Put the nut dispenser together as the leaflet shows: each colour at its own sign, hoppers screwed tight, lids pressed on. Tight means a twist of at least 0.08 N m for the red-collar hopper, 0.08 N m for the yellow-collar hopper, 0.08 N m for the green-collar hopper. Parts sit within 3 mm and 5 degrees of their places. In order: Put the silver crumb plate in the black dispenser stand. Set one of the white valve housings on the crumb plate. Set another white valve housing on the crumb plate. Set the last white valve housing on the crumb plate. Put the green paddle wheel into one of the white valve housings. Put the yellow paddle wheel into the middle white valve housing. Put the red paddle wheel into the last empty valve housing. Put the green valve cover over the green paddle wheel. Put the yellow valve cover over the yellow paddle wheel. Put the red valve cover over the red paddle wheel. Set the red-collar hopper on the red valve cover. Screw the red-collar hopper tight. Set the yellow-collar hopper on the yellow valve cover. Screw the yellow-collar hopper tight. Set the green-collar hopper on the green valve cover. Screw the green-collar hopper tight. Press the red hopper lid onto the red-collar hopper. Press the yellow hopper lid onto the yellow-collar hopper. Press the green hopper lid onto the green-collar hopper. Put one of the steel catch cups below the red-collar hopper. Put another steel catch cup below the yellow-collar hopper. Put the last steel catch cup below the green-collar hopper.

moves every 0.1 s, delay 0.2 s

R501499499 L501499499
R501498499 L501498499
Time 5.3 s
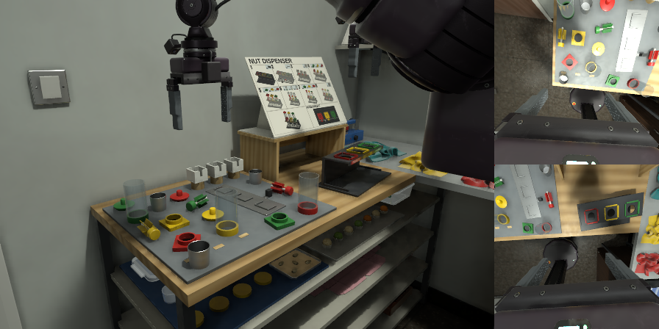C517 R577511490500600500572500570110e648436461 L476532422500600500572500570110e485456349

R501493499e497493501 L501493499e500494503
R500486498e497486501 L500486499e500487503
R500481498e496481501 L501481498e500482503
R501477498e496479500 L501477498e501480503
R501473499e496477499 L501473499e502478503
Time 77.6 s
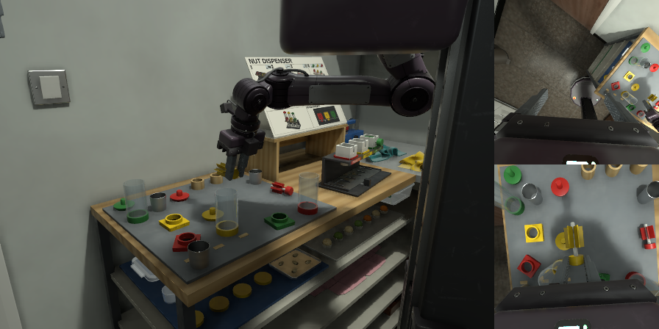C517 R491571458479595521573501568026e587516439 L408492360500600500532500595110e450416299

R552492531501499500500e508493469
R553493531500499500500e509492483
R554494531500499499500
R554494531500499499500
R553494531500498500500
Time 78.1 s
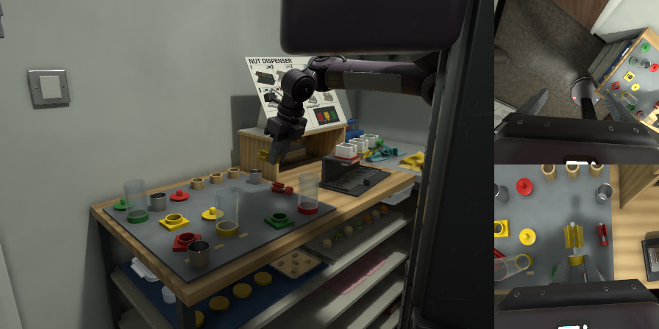C517 R519567476479595521571500570026e597511419 L408492360500600500532500595110e450416299

R552494532
R552493532500499500500
R552492532500499499500
R552492532501499499500
R553492531501499500500
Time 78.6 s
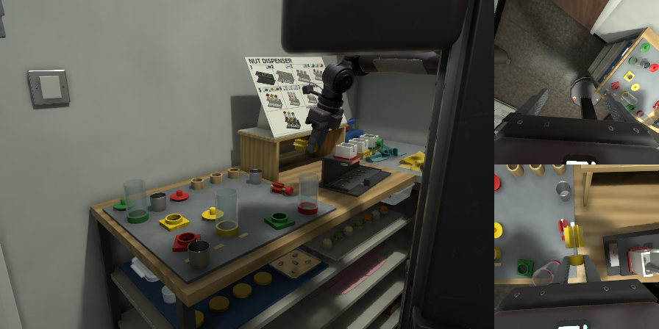C517 R548563494478596520569501572026e607501421 L408492360500600500532500595110e450416299

R554491530500498500500
R553491530
R553492531501499500500
R552494530501499500500
R546499526500499499500
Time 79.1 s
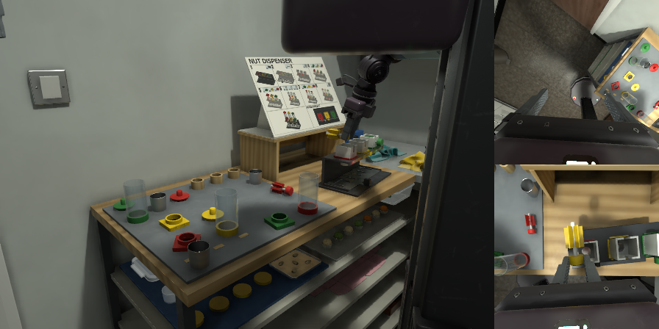C517 R577559513478596519567501574026e613493428 L408492360500600500532500595110e450416300

R539503522500499499500
R528506515
R518507509
R511506504
R506504502
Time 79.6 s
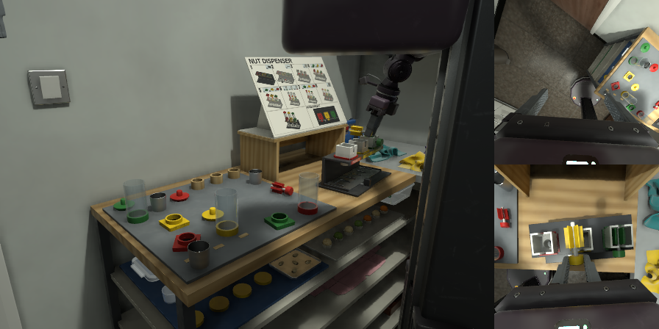C517 R597560526478596519566501575026e615486439 L408492361500600500533500595110e450416300

R503501500
hold
R501499499500499500500
hold
hold
hold
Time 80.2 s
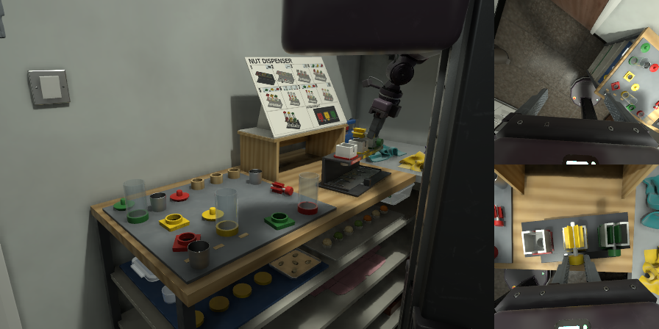C517 R599562527478596519565500576026e615486441 L408492360500600500532500595110e450416300

hold
hold
R500499497
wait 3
R501500499
R501502500
R501504500
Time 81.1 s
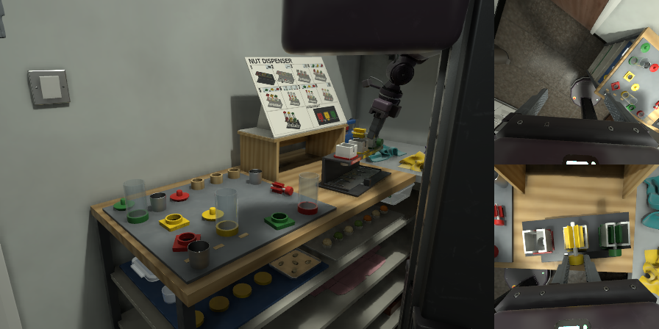C517 R599562526478596519565500576026e615486441 L408492360500600500532500595110e450416300

R501505500
R501505499
R501505499
R501504499
R500504499
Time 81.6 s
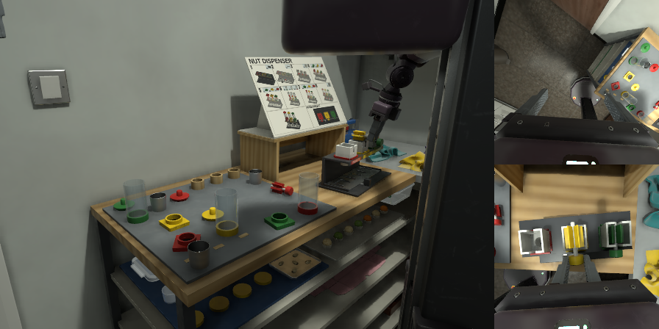C517 R600565527478596519565500576026e614487441 L408492360500600500532500595110e450416300

R500505499
R501505499
R501504499
R501503499
R501503498
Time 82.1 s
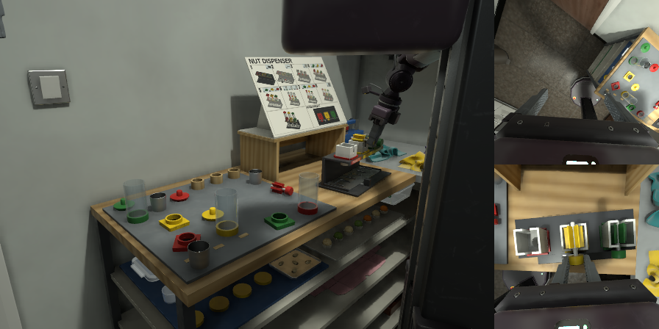C517 R600568527478596519565500576026e614488442 L408492360500600500532500595110e450416300

R501504498
R500505499
R500505499
R500504499
R501504499
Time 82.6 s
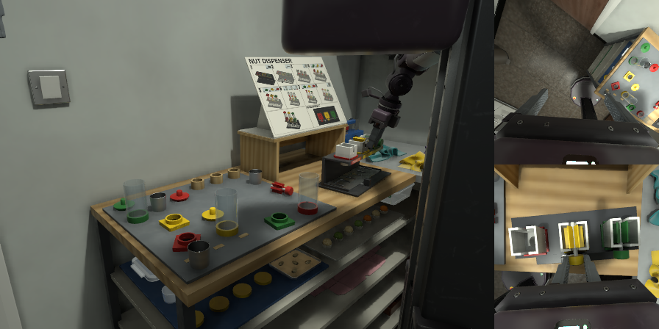C517 R600570527478596519565500576026e613489442 L408492360500600500532500595110e450416300

R501504499
R501503499
hold
hold
hold
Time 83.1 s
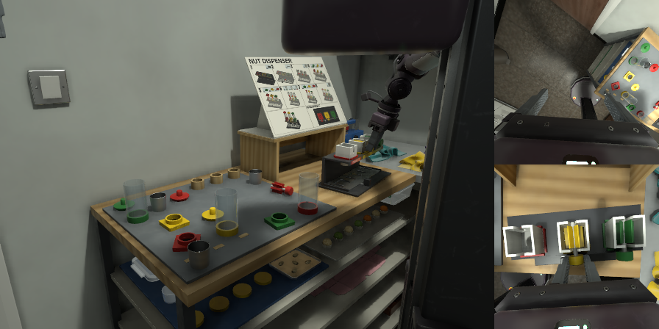C517 R600573527478596519565500576026e612489442 L408492360500600500532500595110e450416300

R501500499500501500515
hold
hold
hold
hold
hold
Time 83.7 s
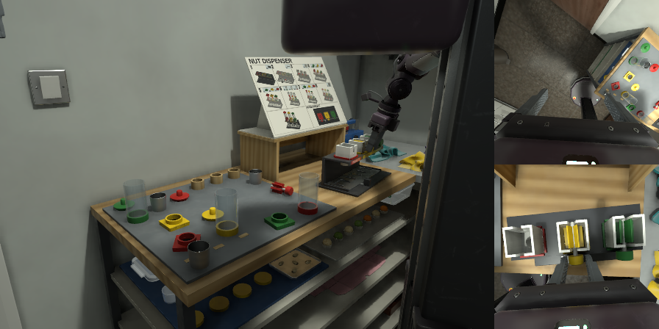C517 R600573527478596519566500575041e612490442 L408492360500600500532500595110e450416300

R500496498
R500484498
R497472498e503495496
R487471493500499500500
R475477487500499500504
